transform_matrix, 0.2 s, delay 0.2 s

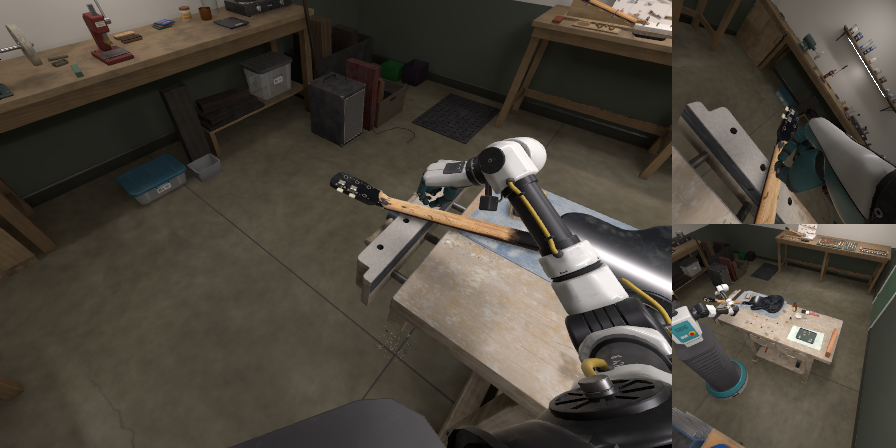R 507 -407 144, 21 -4 -98, 69 72 12, 0, tips 16 39 122, 17 54 122, 7 43 71, -10 40 63, -21 39 57. Base. Head -18 48. Camera 66 -30 661, 64 -20 -74, -31 -95 0
matrix: -0.695 0.688 0.211 0.507 0.697 0.716 -0.039 -0.407 -0.178 0.120 -0.977 0.144; gripper: 0.000; thumb: 0.016 0.039 0.122; index: 0.017 0.054 0.122; middle: 0.007 0.043 0.071; ring: -0.010 0.040 0.063; little: -0.021 0.039 0.057
base: 0.000 0.000 0.000
head: -0.312 0.836

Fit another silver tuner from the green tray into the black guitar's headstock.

matrix: -0.692 0.718 -0.075 0.412 0.705 0.695 0.144 -0.465 0.155 0.047 -0.987 0.145; gripper: 0.007; thumb: 0.015 0.031 0.124; index: 0.015 0.063 0.125; middle: 0.006 0.043 0.074; ring: -0.010 0.040 0.066; little: -0.021 0.039 0.060
